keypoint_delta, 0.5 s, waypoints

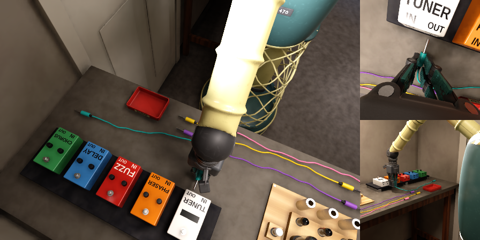R 72 651 170, 0 100 0, -91 0 42, 13. Camera 1575, 1 89 45, 100 -1 0

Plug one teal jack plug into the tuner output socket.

R497498495489501505512501494
